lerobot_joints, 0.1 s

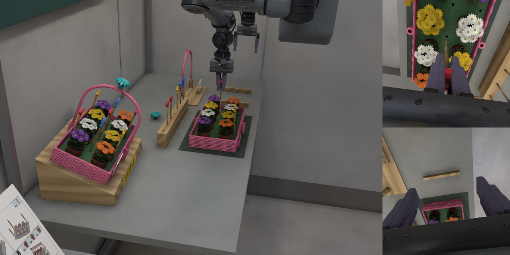R joints 89 104 -102 133 -80 -9 28, 240 -460 281, 0 0 -100, -100 -1 0, 93. L joints 90 -8 -114 101 -67 -3 108, 302 -71 210, -2 3 -100, 100 0 -2, 11. Torso joints 633. Base. Camera 92 1612 834, 18 -88 -43, -98 -21 3
{"right_j1.pos": 88.8, "right_j2.pos": 103.6, "right_j3.pos": -102.0, "right_j4.pos": 133.0, "right_j5.pos": -80.2, "right_j6.pos": -8.8, "right_j7.pos": 28.2, "right_grip.pos": 99, "left_j1.pos": 90.2, "left_j2.pos": -7.7, "left_j3.pos": -114.3, "left_j4.pos": 101.5, "left_j5.pos": -67.2, "left_j6.pos": -2.6, "left_j7.pos": 108.4, "left_grip.pos": 12, "t1.pos": 632.7, "forward.pos": 0.0, "left.pos": 0.0, "turn_left.pos": 0.0}

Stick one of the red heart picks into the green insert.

{"right_j1.pos": 88.8, "right_j2.pos": 103.7, "right_j3.pos": -101.9, "right_j4.pos": 133.0, "right_j5.pos": -80.2, "right_j6.pos": -8.7, "right_j7.pos": 28.2, "right_grip.pos": 99, "left_j1.pos": 88.2, "left_j2.pos": -8.0, "left_j3.pos": -116.1, "left_j4.pos": 99.7, "left_j5.pos": -65.8, "left_j6.pos": -4.4, "left_j7.pos": 107.1, "left_grip.pos": 0, "t1.pos": 632.6, "forward.pos": -0.1, "left.pos": -0.1, "turn_left.pos": 0.0}
